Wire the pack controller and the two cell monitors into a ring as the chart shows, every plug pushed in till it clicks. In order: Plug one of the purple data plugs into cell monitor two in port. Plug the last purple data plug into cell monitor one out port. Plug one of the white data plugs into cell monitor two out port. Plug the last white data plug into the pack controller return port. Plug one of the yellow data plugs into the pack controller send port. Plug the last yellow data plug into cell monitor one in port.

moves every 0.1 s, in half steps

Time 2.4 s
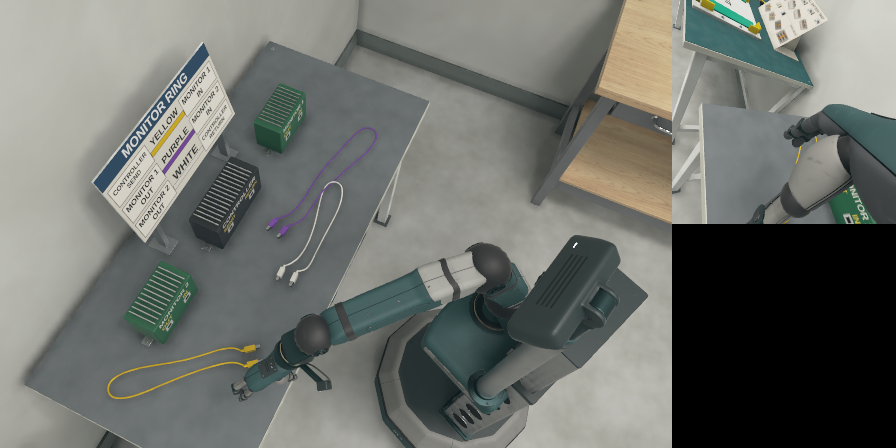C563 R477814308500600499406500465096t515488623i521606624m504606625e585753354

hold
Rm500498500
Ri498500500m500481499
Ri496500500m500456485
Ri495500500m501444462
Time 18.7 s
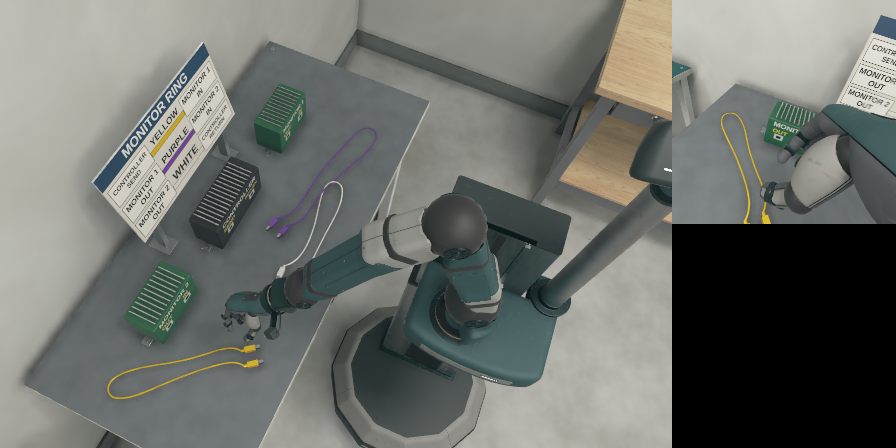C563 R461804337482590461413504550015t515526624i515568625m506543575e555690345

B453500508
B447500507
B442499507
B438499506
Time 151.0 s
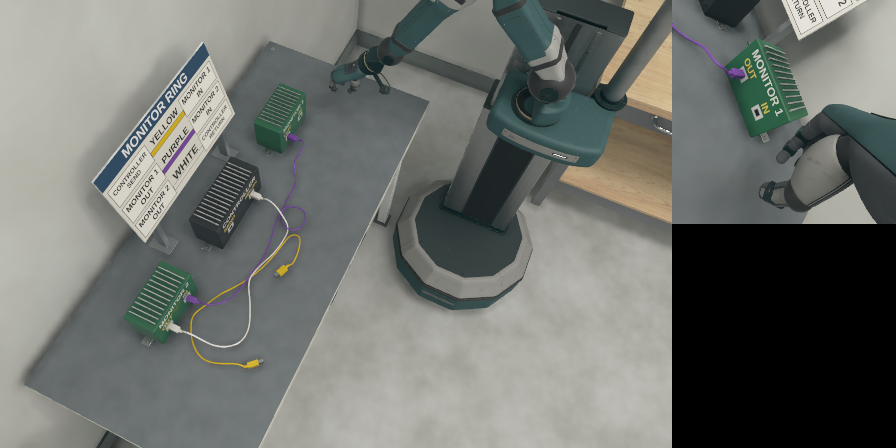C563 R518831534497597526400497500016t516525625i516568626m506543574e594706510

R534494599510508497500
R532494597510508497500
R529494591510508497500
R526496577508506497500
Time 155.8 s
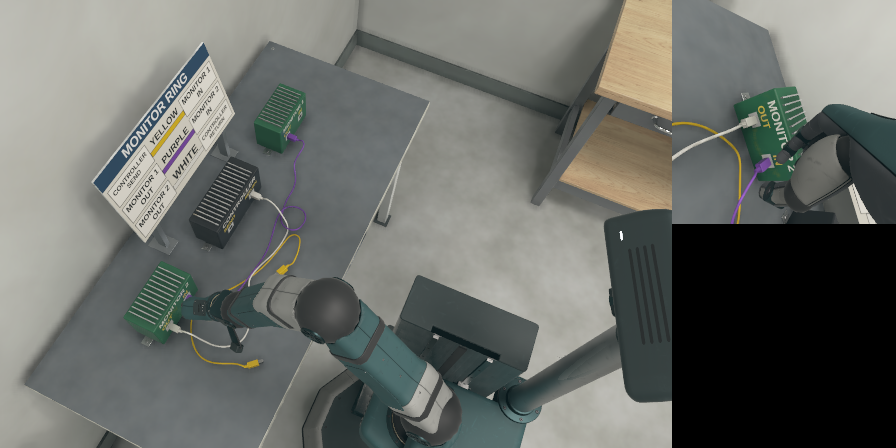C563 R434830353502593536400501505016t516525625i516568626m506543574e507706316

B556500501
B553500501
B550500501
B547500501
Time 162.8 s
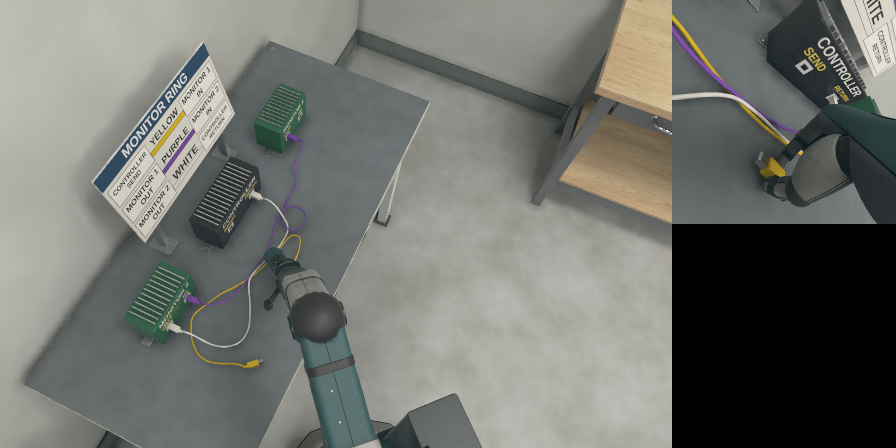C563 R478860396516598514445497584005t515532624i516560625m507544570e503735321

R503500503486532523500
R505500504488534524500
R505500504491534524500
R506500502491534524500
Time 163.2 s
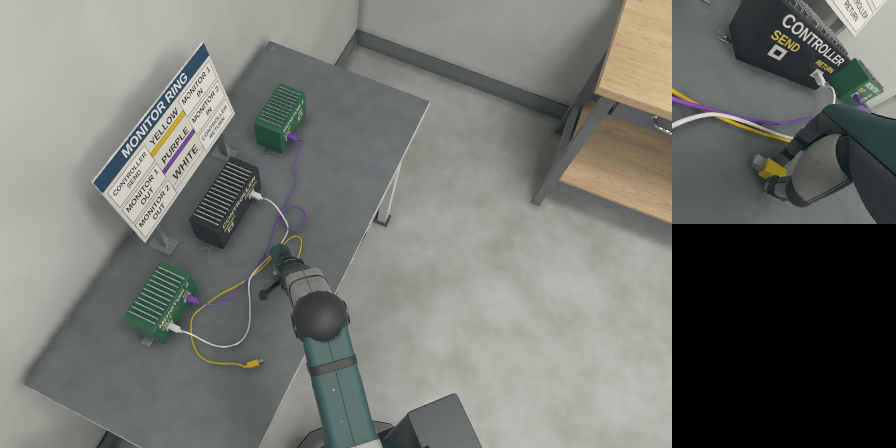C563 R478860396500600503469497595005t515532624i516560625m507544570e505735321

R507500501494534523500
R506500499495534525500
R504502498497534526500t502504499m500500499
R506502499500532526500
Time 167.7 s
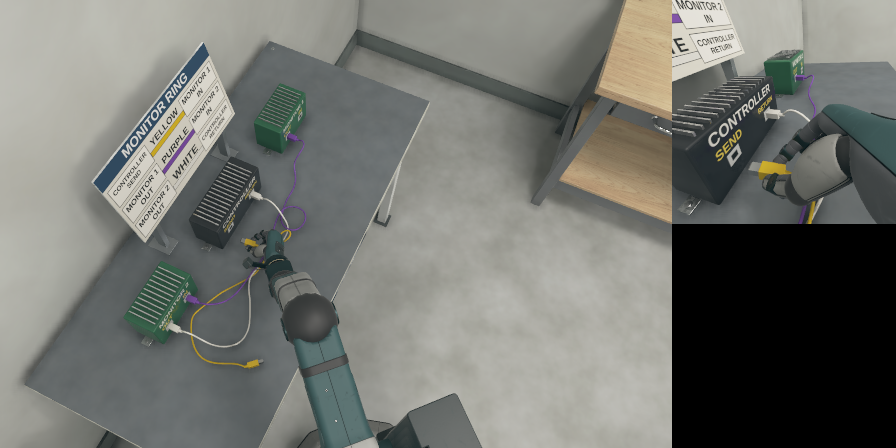C563 R458846408433568530541500591004t517534624i517559625m507545563e500738321

hold
hold
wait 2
B500500502
B500500505
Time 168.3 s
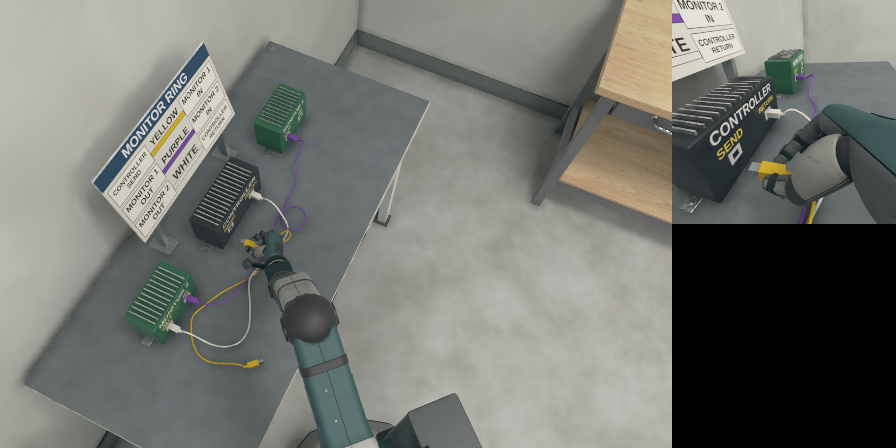C563 R458846408433568529540500592004t517534624i517559625m507545563e500738321

B500500508
B500500510
R500500500 B500500512
B500500514
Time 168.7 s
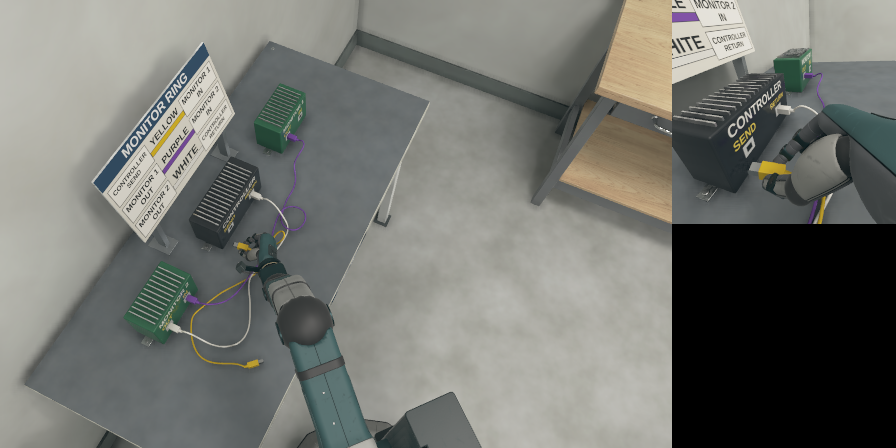C563 R453846405432568527537500593004t517534624i517559625m507545563e498738320

B500500515
B500500516
B500500516
B500500517
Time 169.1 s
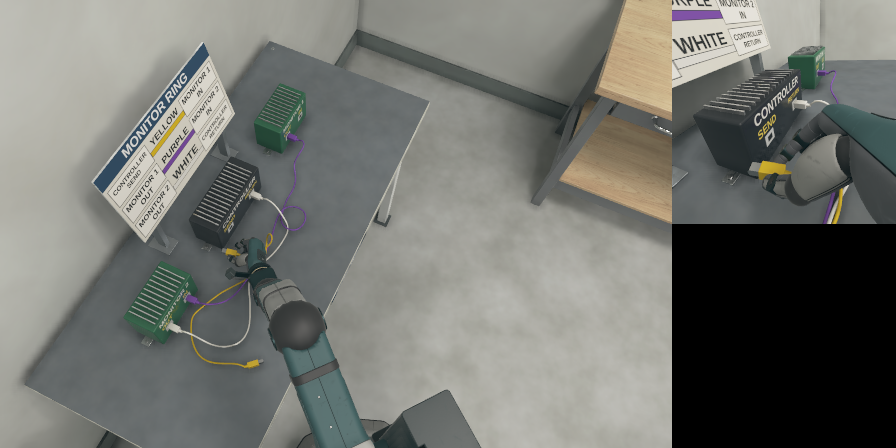C563 R445846400431568524533500595004t517534624i517559625m507545563e495738318

B500500517
B500500516
B500500515
B500500514
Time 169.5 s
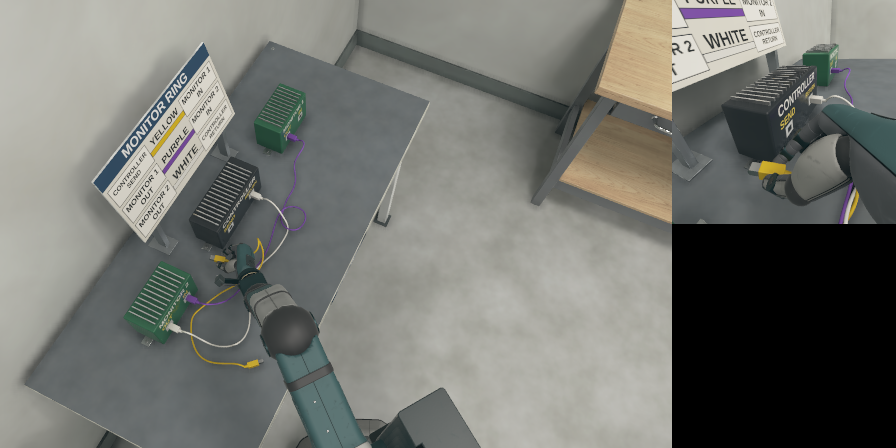C563 R438846396430568521528500596004t517534624i517559625m507545563e492738315

B500500513
B500500511
B500500508
B500500506
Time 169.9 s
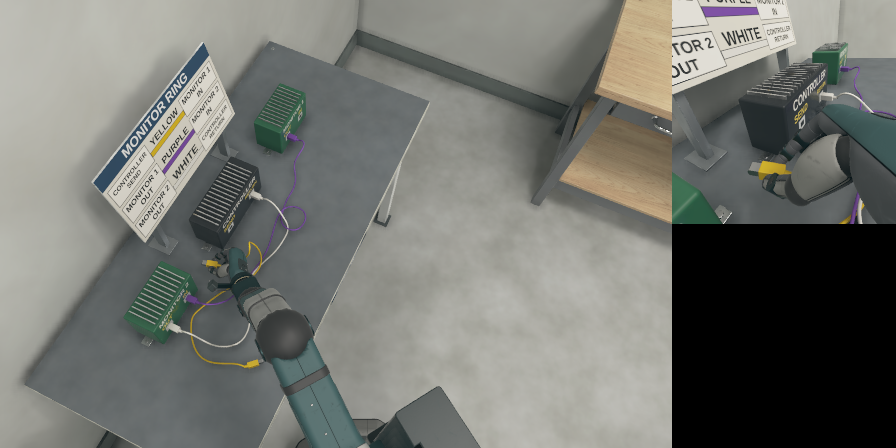C563 R434846392429568518525500597004t517534624i517559625m507545563e490738314

B500500504
hold
B500500501
B500500502
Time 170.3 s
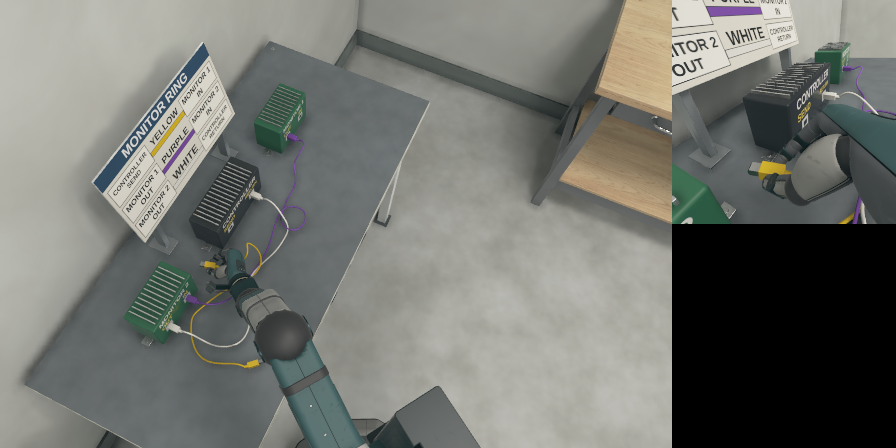C563 R433846392429568518524500597004t517534624i517559625m507545563e489738313

B500500504
B500500506
B500500507
B500500507
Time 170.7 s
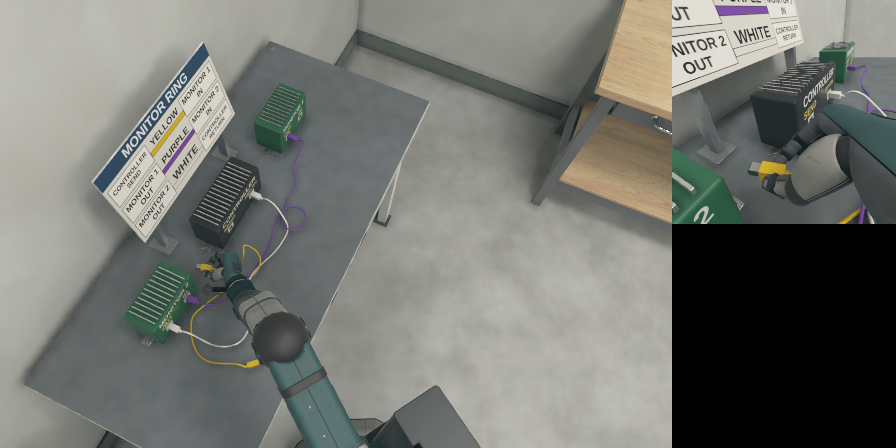C563 R431846390429568517523500597004t517534624i517559625m507545563e488738312

B500500508
B500500508
B500500508
B500500507
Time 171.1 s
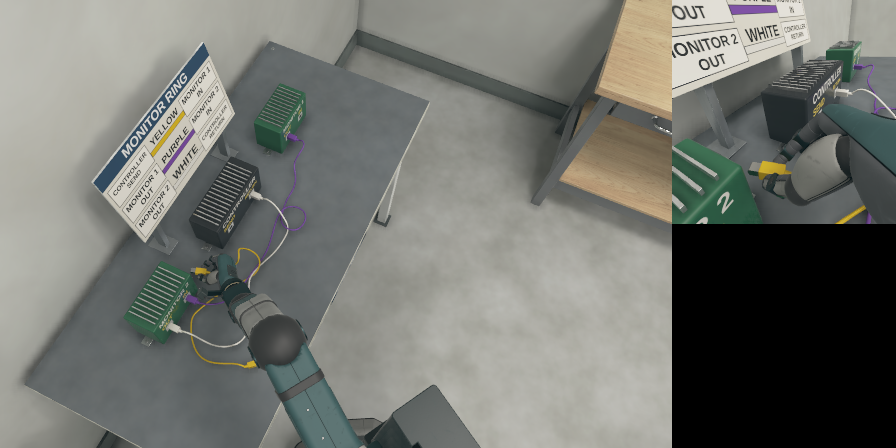C563 R427846387428568515520500598004t517534624i517559625m507545563e487738311

B500500506
B500500505
B500500503
B500500502
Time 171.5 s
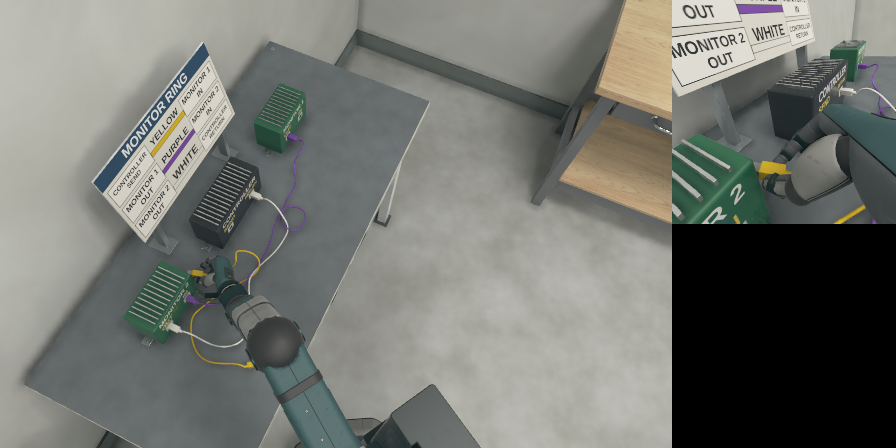C563 R426846386428568514519500598003t517534624i517559625m507545563e486738310

Rt502515495
hold
hold
R500500500
hold
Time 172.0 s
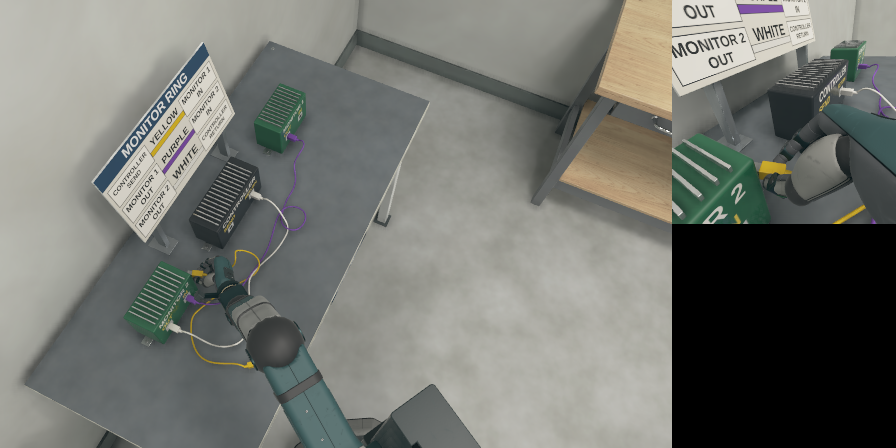C563 R426846385428568514519500598003t516534624i517560626m507545563e486738310

hold
hold
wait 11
R521496504500504500500t504521492i503478491
R542492508500506500500t504525490i503475488
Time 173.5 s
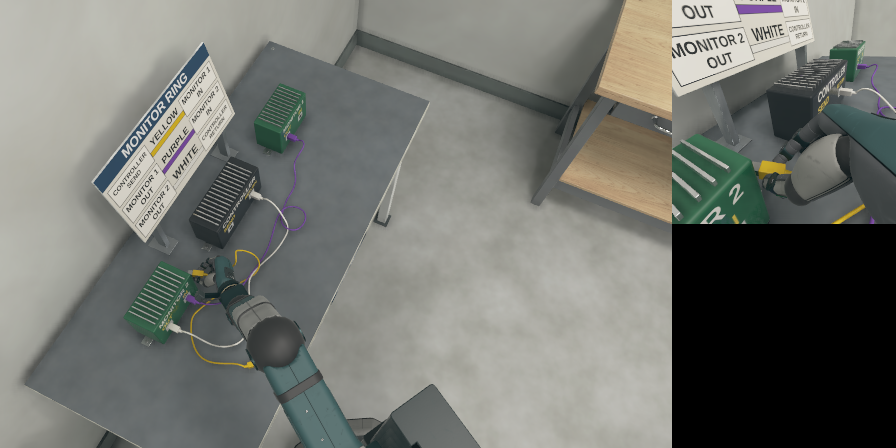C563 R426846386428568514519500598003t517534624i517560626m507545563e487738310

R557488515500508500500t504526489i501473487
R565492523502510499500i495473486
R571496537502510496500t508527489i501474487
R576502550502510493500i504475489
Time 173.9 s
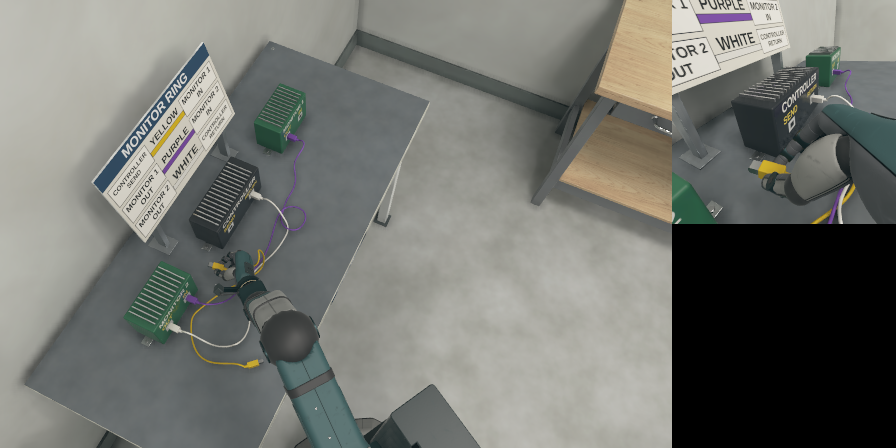C563 R441844391431569520527499596003t519534624i516558625m507545563e493735313

R578504559504510492500
R573506560504510492500t500527489i505476489
R553508563502508493500t497526489
R533512563502506496500
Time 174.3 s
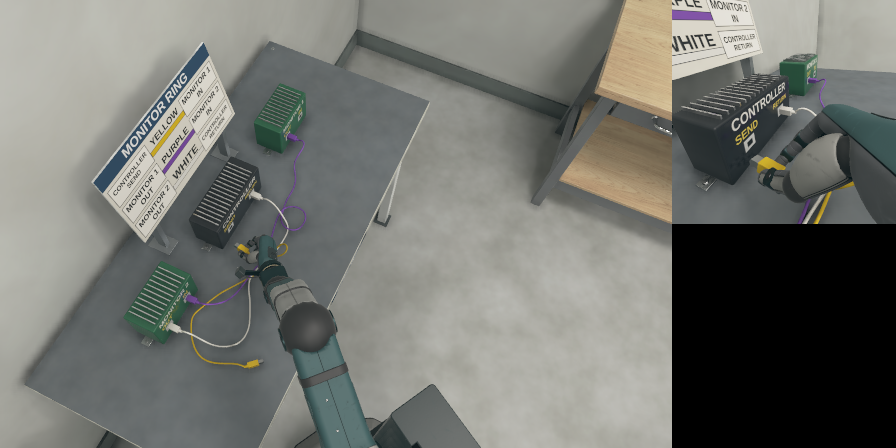C563 R454845403435572526533495594002t523535624i516558625m507545563e500739318

R516512558502504499500
R509512548500504500500
R503508528t496525489i505474488
hold
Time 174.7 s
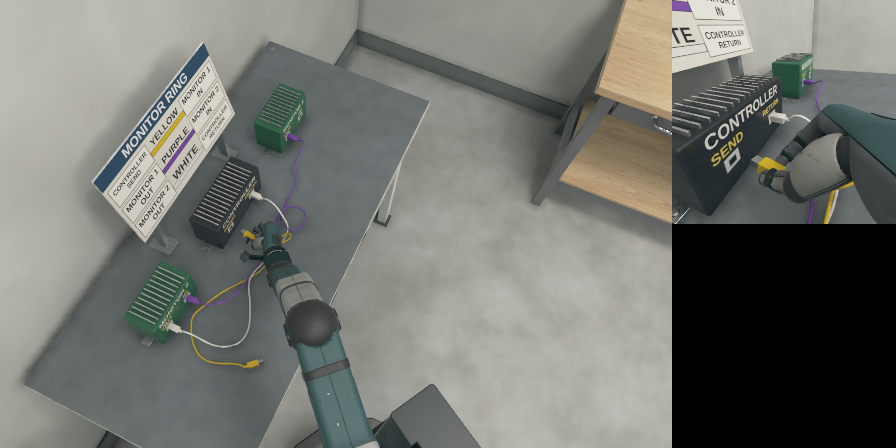C563 R457848415437572528536495593002t522535624i516559625m507545563e501745321

R503498500
hold
hold
Rt496526489
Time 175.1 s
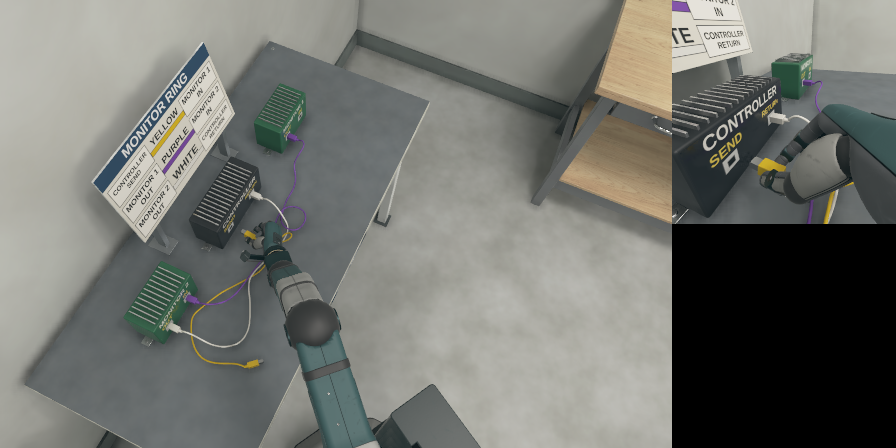C563 R457848415437572528536495593002t521535624i516559625m507545563e501745321

hold
R496506501506498498500
R491516504515494496500
R485522507522492496500
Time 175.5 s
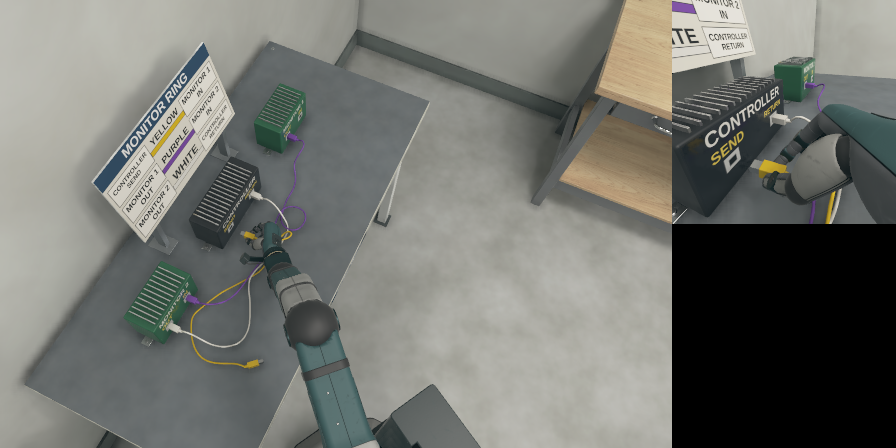C563 R457849415437572530534491594002t517535624i516559625m507545563e501748321

R480522510522492496500
R477516513516494498500
R477508515509496498500
R483502513503498500500
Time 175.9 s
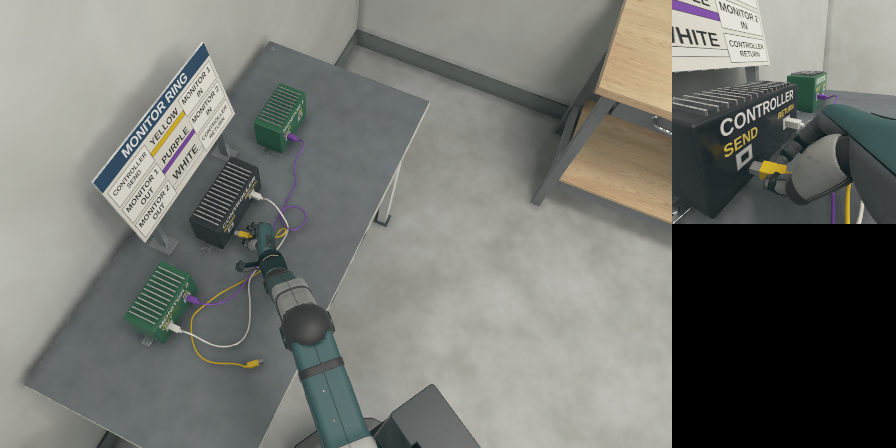C563 R452853418437569536529478593002t516535624i516559625m507545563e498756322

hold
R498498501
hold
hold
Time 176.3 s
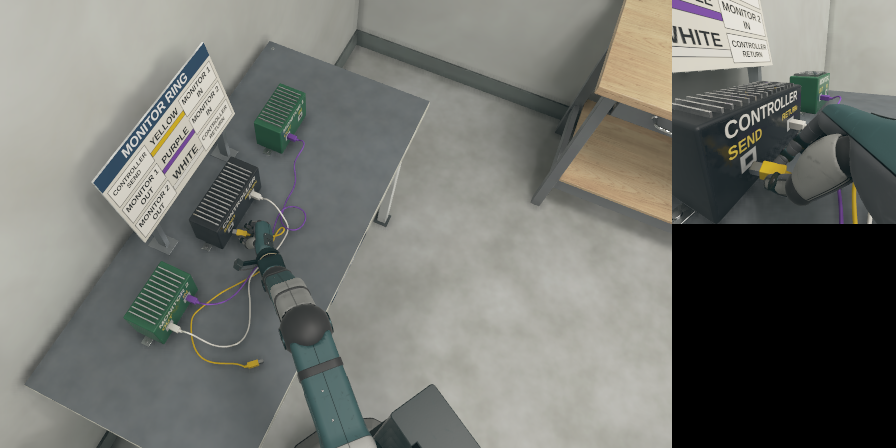C563 R450853419437569536528477593002t516535624i516559625m507545563e498757322

hold
R500502500497504510500
R500504500493510520500
R500506500489514528500
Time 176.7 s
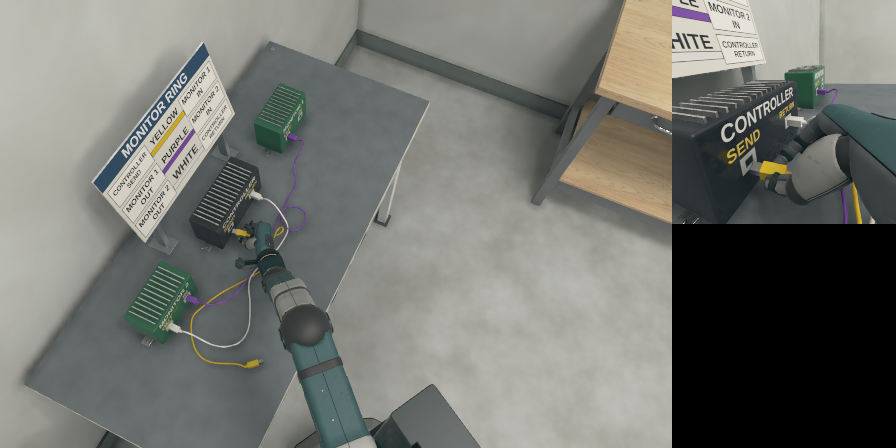C563 R450853419432563537535484592002t515535624i516559625m507545563e498758323

R500508500487516533500
R500508500487514530500
R500506500491512524500
R502502499494508515500
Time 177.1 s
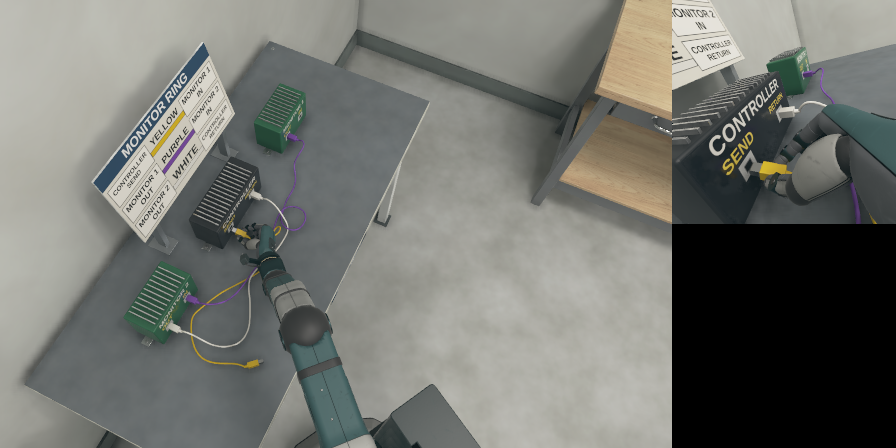C563 R450854419424552539545499589002t515535624i516559625m507545563e498760323

hold
R500500500t503525489
hold
hold
hold
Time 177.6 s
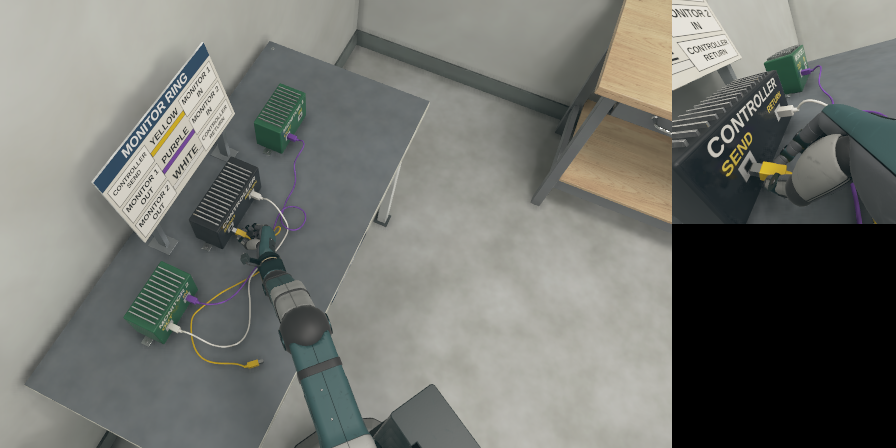C563 R450854419423551539546501589003t515534624i516559625m507545563e498760323

R501502502496502505500
R501504502494504509500
R501502502495504506500
R500500500
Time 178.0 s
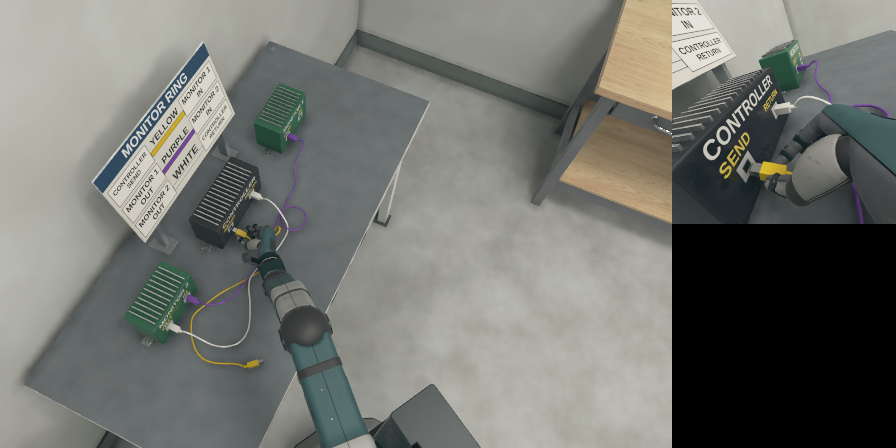C563 R450855420422549539548505588003t515534624i516559625m507545563e498761323

hold
hold
R498498501t504526489
R498498504
R495498504
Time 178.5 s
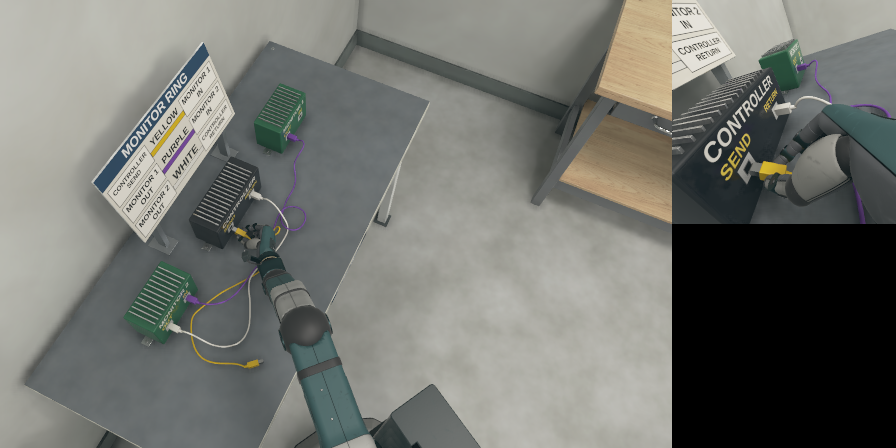C563 R449855420422549539548506588003t515534624i516559625m507545563e498761323

R497498502
R497498502
R497500502
R497500502
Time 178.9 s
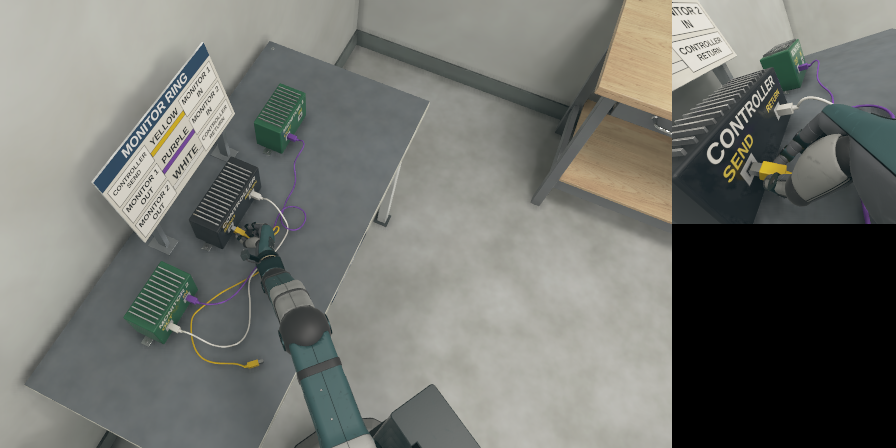C563 R449855421422549539548506588003t515534624i516559625m507545563e498761323

R496498501
R496494501502500499500
R496490501
R494486499500500500500
